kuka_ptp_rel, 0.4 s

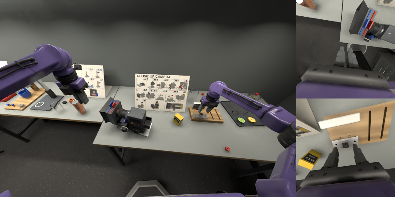R joints 94 62 75 79 -58 -94 -127, 555 -423 967, 0 -1 -100, -13 -99 1, 46. L joints 131 60 67 102 -27 -122 -109, 478 299 1185, 0 0 -100, -18 -98 0, 12. Torso joints 818. Base. Camera 131 -3 1537, 70 -3 -71, -4 -100 0

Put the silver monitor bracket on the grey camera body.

R: PTP_REL {A1 -1.35, A2 -0.18, A3 -0.19, A4 -0.69, A5 -0.37, A6 2.16, A7 -1.77}
L: PTP_REL {A1 0.05, A2 0.07, A3 -0.01, A4 0.07, A5 0.01, A6 -0.03, A7 0.02}
